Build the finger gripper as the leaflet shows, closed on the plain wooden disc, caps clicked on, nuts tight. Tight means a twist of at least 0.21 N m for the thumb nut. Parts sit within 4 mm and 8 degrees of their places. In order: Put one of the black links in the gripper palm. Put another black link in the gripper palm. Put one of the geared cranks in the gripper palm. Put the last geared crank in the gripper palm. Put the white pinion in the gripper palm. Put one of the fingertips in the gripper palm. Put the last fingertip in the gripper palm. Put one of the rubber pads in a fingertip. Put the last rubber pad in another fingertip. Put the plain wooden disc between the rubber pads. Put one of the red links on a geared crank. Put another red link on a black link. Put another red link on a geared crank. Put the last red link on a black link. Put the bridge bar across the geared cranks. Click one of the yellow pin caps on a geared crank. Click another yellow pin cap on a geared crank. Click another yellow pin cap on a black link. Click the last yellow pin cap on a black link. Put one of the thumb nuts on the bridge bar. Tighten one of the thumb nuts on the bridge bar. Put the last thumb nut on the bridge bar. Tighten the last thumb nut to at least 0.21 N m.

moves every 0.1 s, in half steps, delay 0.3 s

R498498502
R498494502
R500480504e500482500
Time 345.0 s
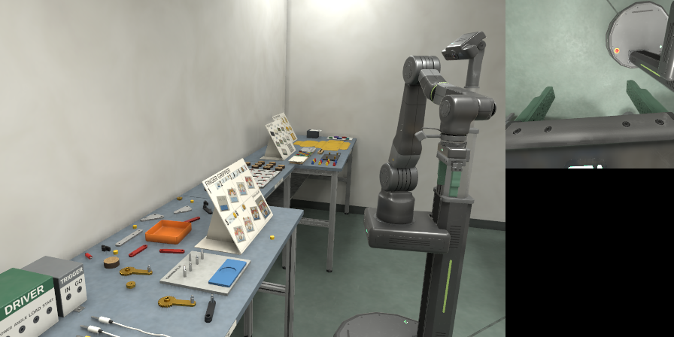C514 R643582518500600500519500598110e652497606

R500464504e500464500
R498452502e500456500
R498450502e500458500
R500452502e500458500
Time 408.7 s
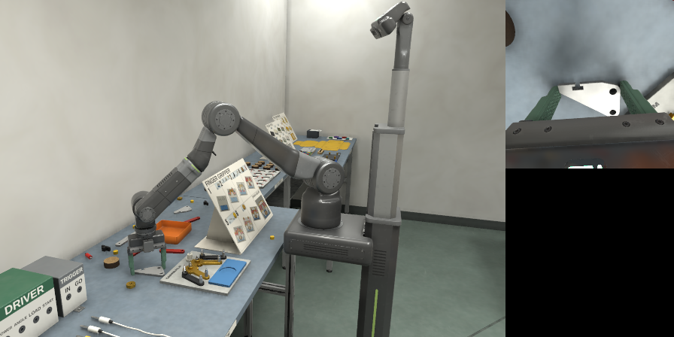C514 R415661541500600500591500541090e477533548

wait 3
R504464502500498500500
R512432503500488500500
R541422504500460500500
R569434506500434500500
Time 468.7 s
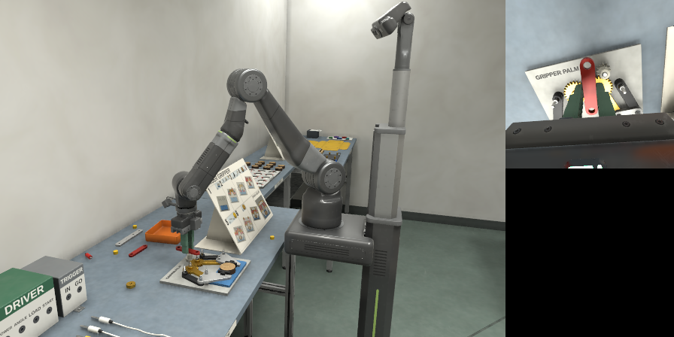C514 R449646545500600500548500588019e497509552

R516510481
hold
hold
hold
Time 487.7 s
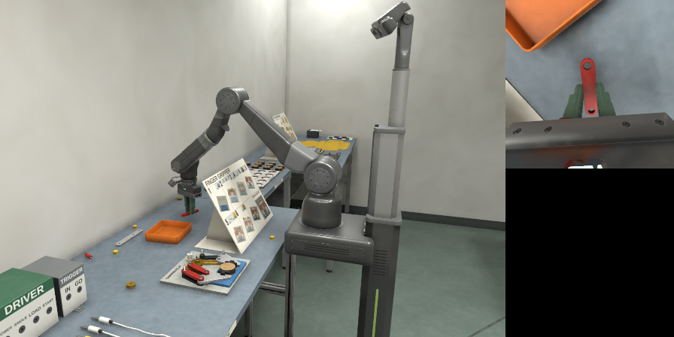C514 R431649651500600500426500567019e484523613

R437498393500534500500
R442498389498536500500
R450498386498536502500
R460498383500534502500
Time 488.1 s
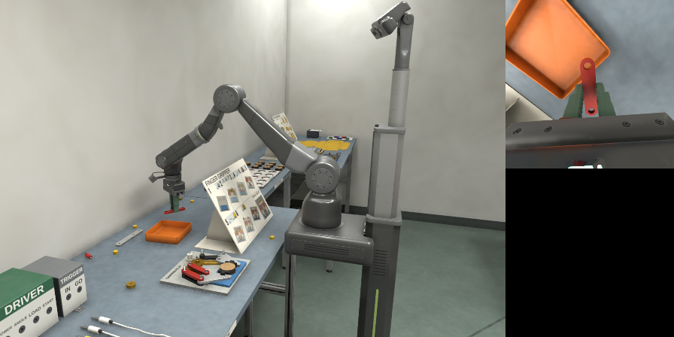C514 R418642631500600500443500582019e481522600

R470498380500534500500
R489498378498536500500
R508498379498534500500
R532498385498524500500
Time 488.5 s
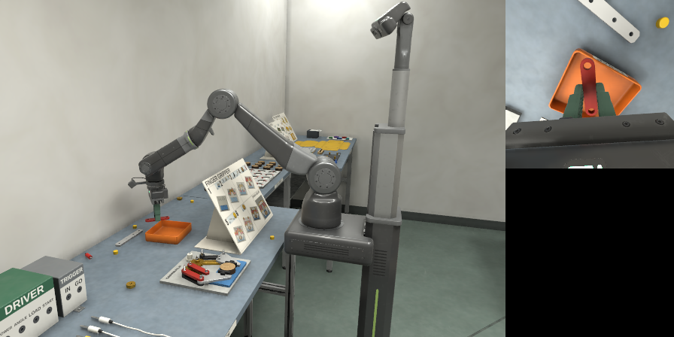C514 R406642606500600501467500595019e477525586

R555498393500514500500
R576496405500508502500
R593498420
R607498435
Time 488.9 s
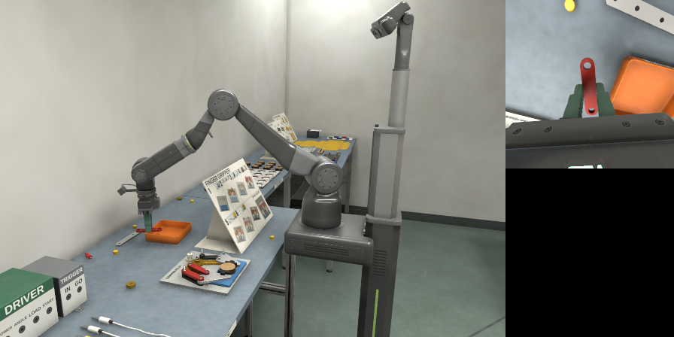C514 R407642579500600500490500600019e478524571

R614498446
R619498456
R619498462
R620504470
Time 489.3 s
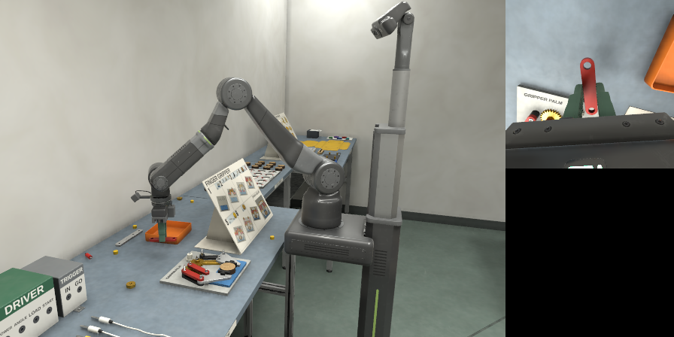C514 R426642560499600500494499600019e489514561

R612514476
R581526485
R547532492
R520522498
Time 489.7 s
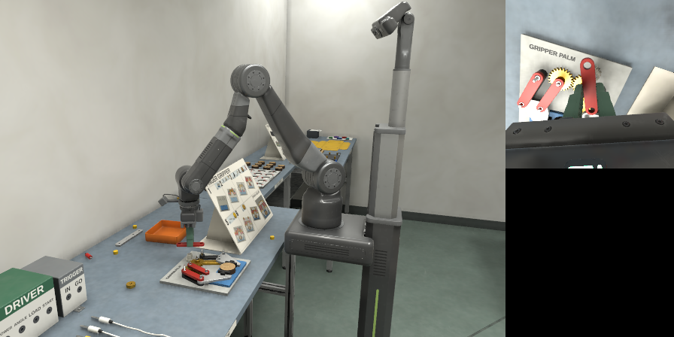C514 R452642552499600500494500600019e501505555

R506506501
hold
hold
hold
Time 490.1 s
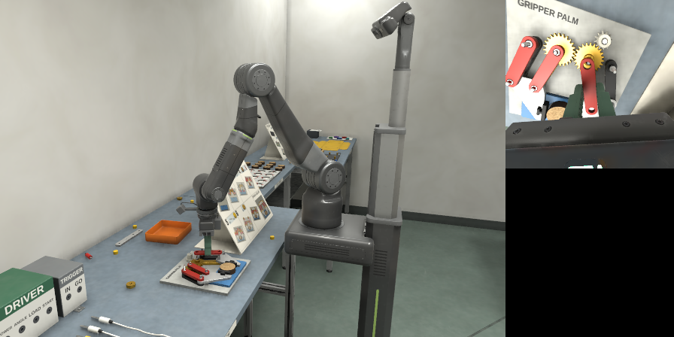C514 R464648549500600500494500600019e503505550

hold
hold
R500500502
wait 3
R502500502
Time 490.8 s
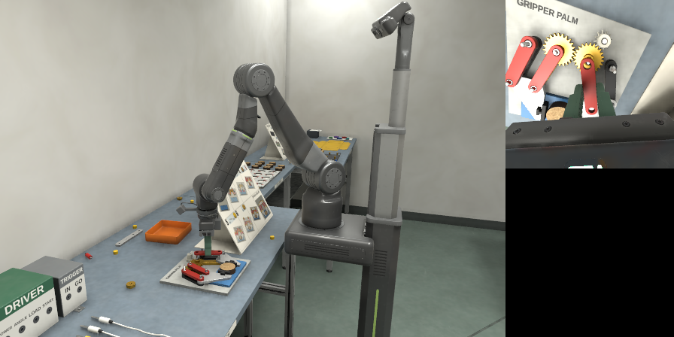C514 R464648549500600500494500600019e503505550

R502504504
R500512504
R500518502
R502520500
R502518500500500500510
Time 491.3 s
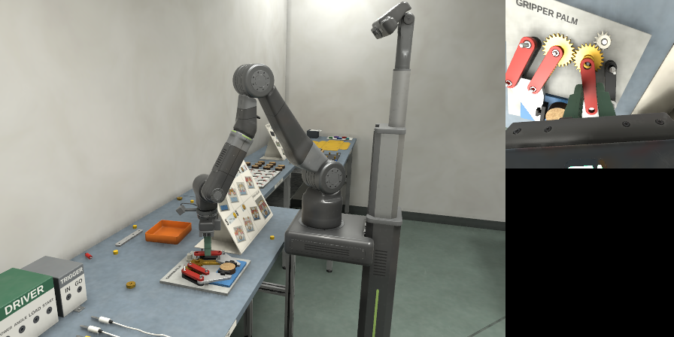C514 R464648549500600500494500600019e502505550

R502512502500500500507
hold
hold
hold
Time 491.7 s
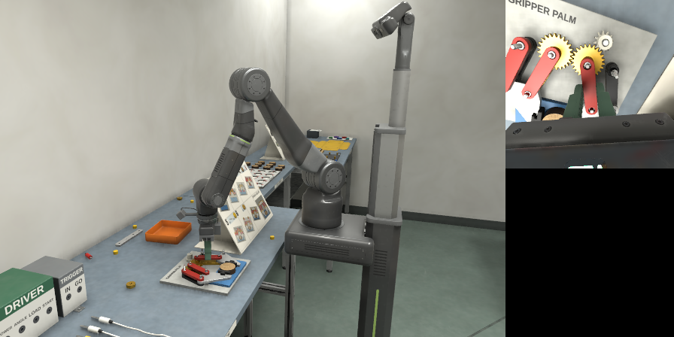C514 R464653549500600500494500600019e499509549

hold
hold
hold
R498464500
R486434501500502500516
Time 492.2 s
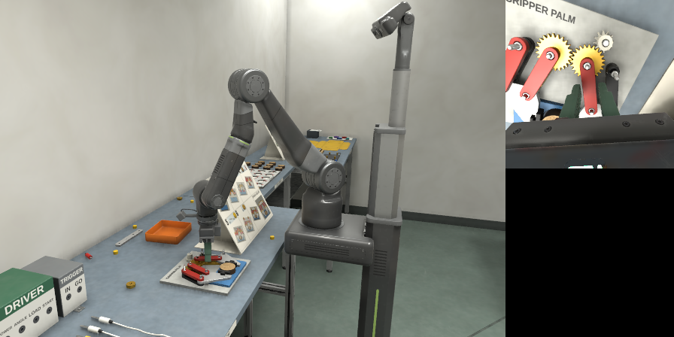C514 R464654550500600500494500600026e499509549

R446438501500504500500
R402460500500508500500
R379480513500510498500
R378492529500508500500
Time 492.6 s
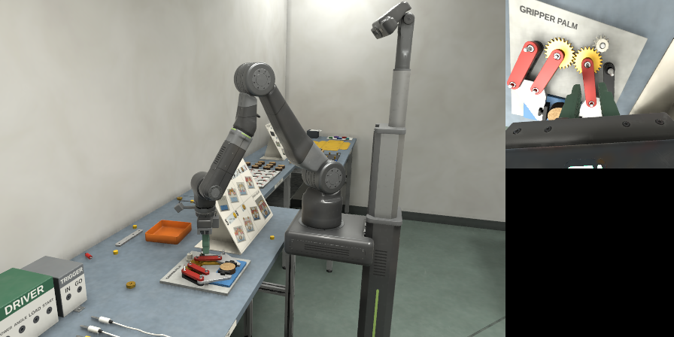C514 R461645550500600500495500600027e503504551

R386498550500508502500
R396500569500510502500
R411500588498510500500
R427498603500508500500
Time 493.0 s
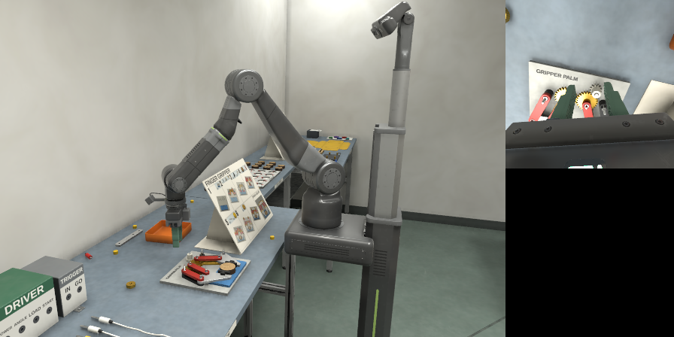C514 R435641553500600500501500600042e495509556

R444498613500508502500
R458498620500510502500
R473498625500510502500
R485498626500508502500
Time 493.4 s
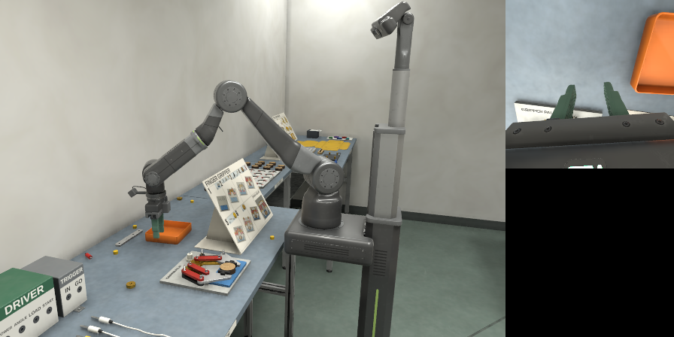C514 R416641574501600500508500600042e484518567

R495498629502508500500
R501498628502510500500
R511500628500510500500
R517500627500510502500
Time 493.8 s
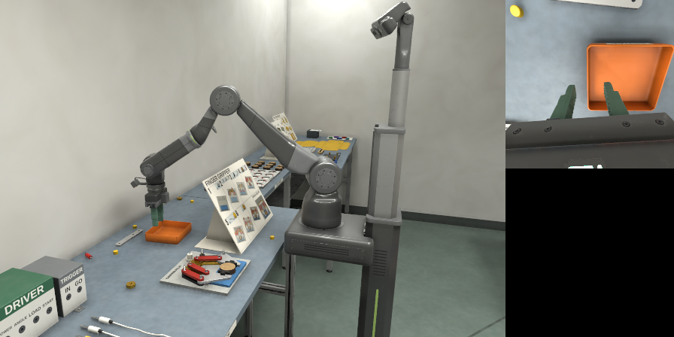C514 R410641601500600499515501599042e479522582

R523498626502508502500
R527496626502506500500
R533498624
R539500623500502500500
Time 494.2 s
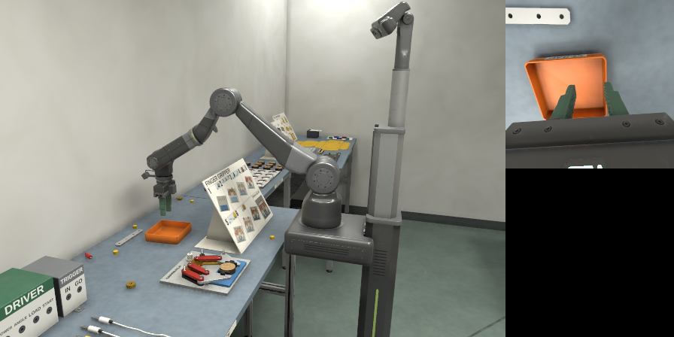C514 R413641630500600499523501597042e479524598

R545500621
R548498618
R552498616
R558498613
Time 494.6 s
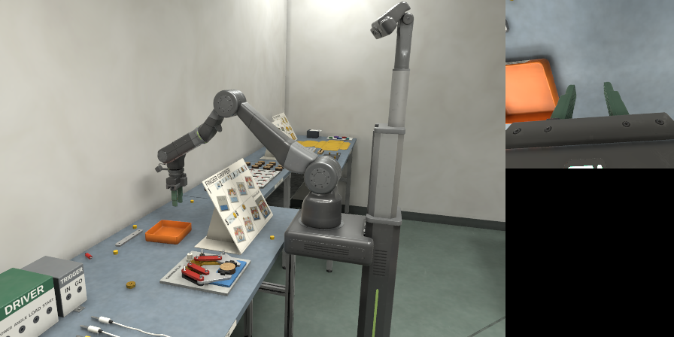C514 R420641657500600499525501597042e481527613

R566500609
R571498606
R579498600
R586498593
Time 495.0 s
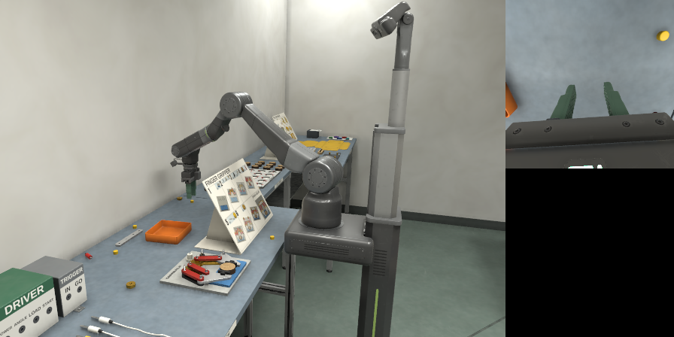C514 R432641683500600499525501597042e486530628

R597498580
R606502563
R609516533
R605534507
